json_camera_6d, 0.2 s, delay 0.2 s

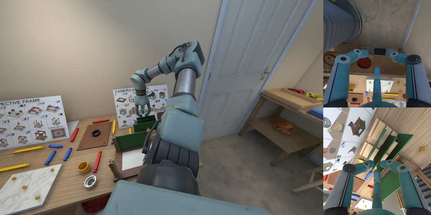R -120 42 710, -1 82 57, 28 55 -78, 18, tips 0 -18 147, 15 9 146, -15 9 146. L -481 460 105, 0 82 58, -64 44 -63, 49, tips 0 33 147, 28 -16 146, -28 -16 147. Base. Head -80 35. Camera 620, 0 -82 -57
{"right": {"position": [-0.120, 0.042, 0.710], "rotation": [0.961, -0.150, 0.235, 0.278, 0.554, -0.785], "gripper": 0.018, "thumb": [0.000, -0.018, 0.147], "index": [0.015, 0.009, 0.146], "middle": [-0.015, 0.009, 0.146]}, "left": {"position": [-0.481, 0.460, 0.105], "rotation": [0.768, 0.371, -0.523, -0.641, 0.441, -0.629], "gripper": 0.049, "thumb": [0.000, 0.033, 0.147], "index": [0.028, -0.016, 0.146], "middle": [-0.028, -0.016, 0.147]}, "base": [0.000, 0.000, 0.000], "head": [-1.396, 0.610]}

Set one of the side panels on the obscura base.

{"right": {"position": [-0.111, 0.036, 0.734], "rotation": [0.960, -0.158, 0.230, 0.279, 0.555, -0.784], "gripper": 0.020, "thumb": [0.000, -0.018, 0.147], "index": [0.016, 0.009, 0.147], "middle": [-0.016, 0.009, 0.147]}, "left": {"position": [-0.482, 0.460, 0.105], "rotation": [0.768, 0.370, -0.523, -0.641, 0.441, -0.628], "gripper": 0.049, "thumb": [0.000, 0.034, 0.147], "index": [0.028, -0.016, 0.146], "middle": [-0.028, -0.016, 0.146]}, "base": [0.000, 0.000, -0.001], "head": [-1.395, 0.610]}
